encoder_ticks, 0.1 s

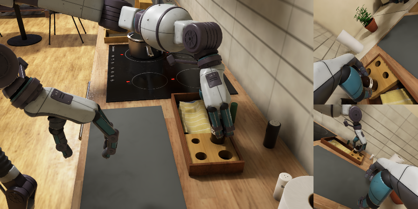R joints 50 54 -38 135 40 -82 45, 573 -170 1053, 9 3 -100, 96 26 10, 68, tips 21 13 154, 30 102 155, 6 102 154. L joints 82 31 -66 78 75 -57 -35, 859 63 993, 25 9 -96, -34 94 0, 36, tips 22 -28 153, 30 -85 154, 6 -83 154. Torso joints 529. Base. Camera 840 -619 1483, -19 82 -53, 97 23 0
2622,2657,1610,3585,2498,1119,2558,68,21,13,154,30,102,155,6,102,154,2979,2396,1292,2933,2897,1400,1649,36,22,-28,153,30,-85,154,6,-83,154,529,0,0,2048

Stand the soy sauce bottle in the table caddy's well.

2622,2657,1610,3585,2497,1119,2558,68,21,14,153,30,102,155,6,102,154,2974,2398,1292,2934,2895,1404,1647,21,24,-45,149,29,-75,152,6,-78,153,529,0,0,2048
